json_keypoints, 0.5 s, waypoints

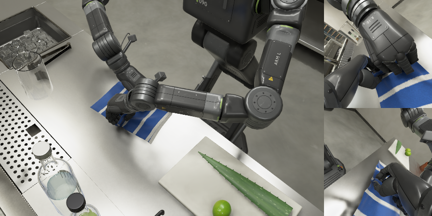R 392 -15 17, -1 4 -100, -20 98 4, 1, tips 16 41 122, 21 56 124, 4 58 124, -13 55 122, -27 57 109. L 485 4 15, 0 0 -100, -21 98 0, 2, tips 16 -42 121, 21 -58 124, 4 -59 124, -12 -56 122, -28 -58 109. Camera 850 549 862, -44 -45 -78, -72 70 0
{"right": {"points": [392.5, -20.0, 136.6, 393.8, -25.6, 16.3, 389.6, -5.1, 17.1], "thumb": [16.0, 40.9, 122.1], "index": [20.8, 56.1, 124.3], "middle": [4.3, 57.6, 124.4], "ring": [-12.5, 55.0, 121.9], "little": [-27.3, 56.8, 109.2]}, "left": {"points": [485.2, 4.2, 135.3, 482.5, 15.0, 15.3, 487.1, -6.2, 15.3], "thumb": [16.1, -41.7, 121.3], "index": [20.8, -57.6, 124.1], "middle": [4.0, -59.1, 123.9], "ring": [-12.4, -55.5, 121.7], "little": [-28.0, -58.1, 109.4]}}

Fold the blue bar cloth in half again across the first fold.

{"right": {"points": [395.9, -17.6, 198.1, 392.5, -1.6, 78.8, 388.4, 18.1, 83.3], "thumb": [16.0, 48.4, 119.6], "index": [20.1, 50.0, 122.9], "middle": [4.3, 55.1, 123.4], "ring": [-12.5, 52.9, 121.9], "little": [-27.5, 55.6, 109.2]}, "left": {"points": [486.9, 6.0, 199.6, 480.2, 37.9, 83.7, 484.2, 18.7, 79.9], "thumb": [16.1, -47.6, 120.4], "index": [20.7, -53.3, 122.9], "middle": [4.0, -57.0, 123.9], "ring": [-12.4, -54.9, 121.7], "little": [-27.0, -57.1, 109.4]}}
